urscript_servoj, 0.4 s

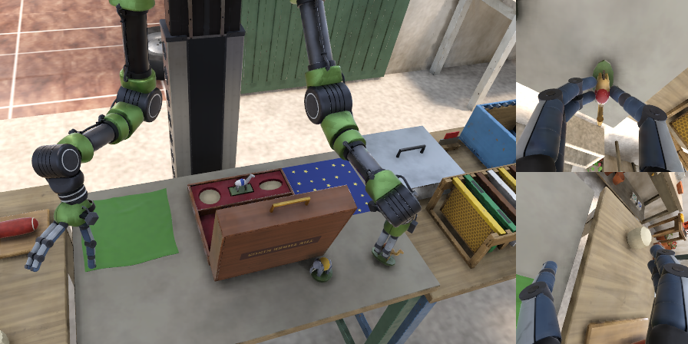R joints 38 -3 110 21 -96 16, 499 -468 114, 68 -36 -64, 26 -70 66, 126, tips 0 -75 146, 12 74 147, -12 74 147. L joints 4 33 57 -38 -105 -69, 632 325 62, 3 2 -100, -49 87 0, 17, tips 0 18 145, 12 -16 147, -12 -16 147. Torso joints 694. Base. Camera 1124 -291 985, -65 28 -71, 32 94 9
servoj([0.6555, -0.0505, 1.9227, 0.3693, -1.6788, 0.2816]) # right
rq_move(0) # right
set_thumb([0.000, -0.075, 0.146]) # right
set_index([0.012, 0.074, 0.147]) # right
set_middle([-0.012, 0.074, 0.147]) # right
servoj([0.0671, 0.5774, 0.9983, -0.6564, -1.8303, -1.1978]) # left
rq_move(221) # left
set_thumb([0.000, 0.018, 0.145]) # left
set_index([0.012, -0.016, 0.147]) # left
set_middle([-0.012, -0.016, 0.147]) # left
set_torso([0.694])
set_base([0.000, 0.000, 0.0000])

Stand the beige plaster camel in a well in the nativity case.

servoj([0.6560, -0.0510, 1.9236, 0.3695, -1.6790, 0.2813]) # right
servoj([0.0762, 0.4739, 1.2576, -0.6901, -1.8570, -1.3577]) # left
rq_move(251) # left
set_thumb([0.000, 0.010, 0.143]) # left
set_index([0.012, -0.009, 0.144]) # left
set_middle([-0.012, -0.010, 0.145]) # left
